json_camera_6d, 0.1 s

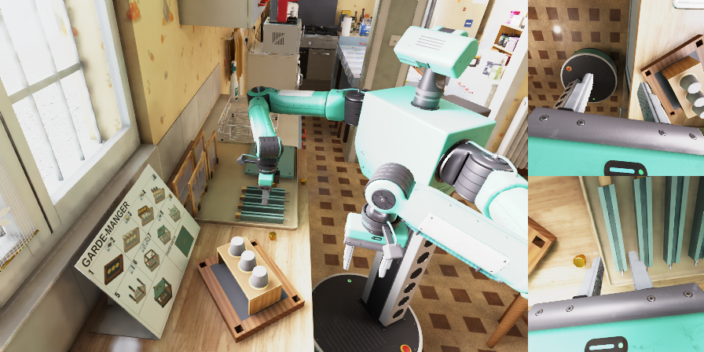R 6 80 1174, -3 83 56, 9 -56 82, 36. L 214 192 694, -4 82 57, -97 -17 18, 63. Base. Camera 837, 4 -83 -56
{"right": {"position": [0.006, 0.080, 1.174], "rotation": [-0.996, -0.077, 0.052, 0.087, -0.558, 0.825], "gripper": 0.036}, "left": {"position": [0.214, 0.192, 0.694], "rotation": [-0.243, 0.542, -0.804, -0.969, -0.168, 0.180], "gripper": 0.063}, "base": [0.000, 0.000, 0.000]}

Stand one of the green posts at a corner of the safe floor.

{"right": {"position": [0.001, 0.082, 1.177], "rotation": [-0.996, -0.077, 0.052, 0.087, -0.558, 0.825], "gripper": 0.039}, "left": {"position": [0.214, 0.192, 0.694], "rotation": [-0.243, 0.543, -0.804, -0.969, -0.169, 0.179], "gripper": 0.063}, "base": [0.000, 0.000, 0.000]}
